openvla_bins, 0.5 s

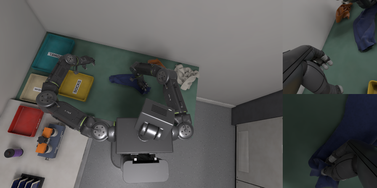R 30 -33 1250, 61 78 14, -31 7 95, 0, tips 15 33 105, 18 45 106, 7 45 105, -10 39 103, -23 40 92. L -372 -201 1162, -4 26 97, -83 53 -17, 45, tips 13 -10 104, 18 -68 105, 3 -68 105, -10 -68 102, -23 -70 92. Base. Camera 1213, 11 -30 -95

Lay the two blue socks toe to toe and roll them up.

114 117 137 142 117 134 0 128 128 128 128 128 128 128 128 128 128 128 128 128 128 128 128 128 128 128 128 128 143 128 128 128 128 128 128 128 128 128 128 128 128 128 128 128 128 128 128
